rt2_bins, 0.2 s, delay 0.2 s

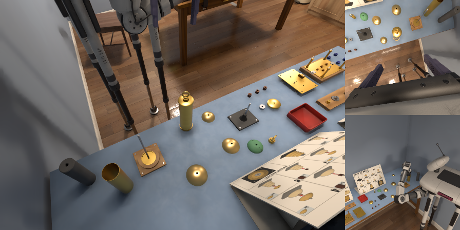R 503 15 374, 17 -23 -96, -26 -95 19, 110. Base. Camera 918 -294 618, -50 32 -81, 61 79 -7

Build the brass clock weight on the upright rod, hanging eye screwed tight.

0 130 108 122 134 119 94 7 128 128 128
